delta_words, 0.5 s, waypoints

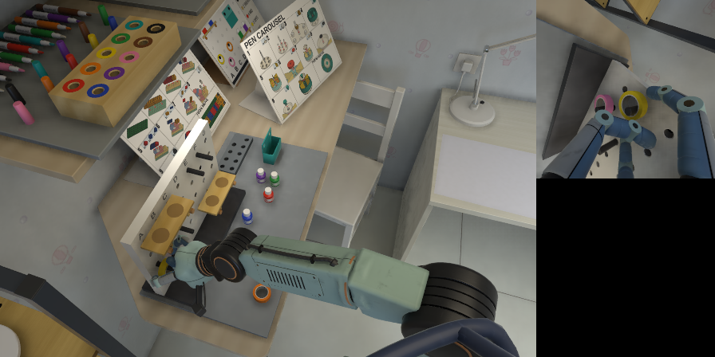R -249 802 381, -67 71 23, -67 -71 24, 58, tips 0 29 102, 36 21 147, -35 20 147. Camera 938, -3 78 62, 100 4 0

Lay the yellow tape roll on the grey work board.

R left 2 down 3 away 1 tipaway 0 close 10t500500500i494497502m506497502
